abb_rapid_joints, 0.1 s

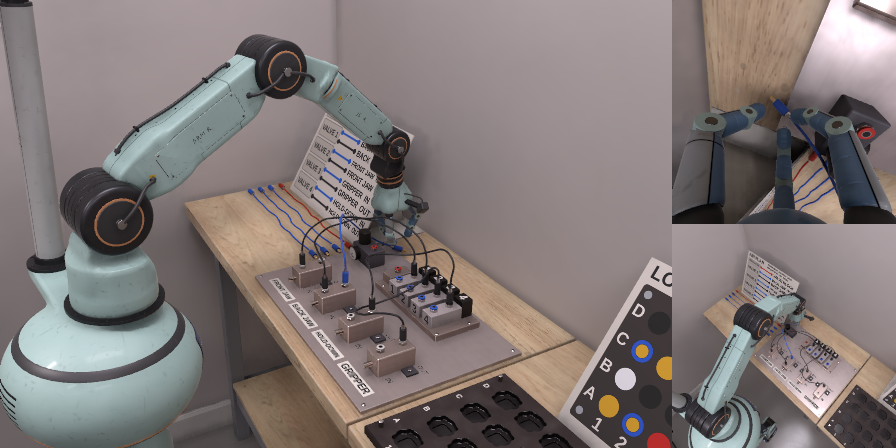R joints -1 50 77 7 38 -163, 646 33 43, 18 8 -98, -92 36 -14, 28, tips 0 -32 147, 15 9 147, -14 8 146. Torso joints 318. Camera -279 -1015 755, 53 73 -44, 81 -59 -2
MoveAbsJ [-1.2,50.4,77.4,7.1,37.8,-163.4], vmax, fine, tool0;
g_MoveTo 28.0;
Set_thumb [0.0,-32.0,146.7];
Set_index [15.1,8.5,146.7];
Set_middle [-14.4,8.2,146.3];
Set_torso [318.3];

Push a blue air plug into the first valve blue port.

MoveAbsJ [-1.4,50.8,77.9,7.2,37.1,-163.6], vmax, fine, tool0;
g_MoveTo 27.8;
Set_thumb [0.0,-32.3,147.0];
Set_index [14.4,8.2,146.6];
Set_middle [-14.6,8.2,146.8];
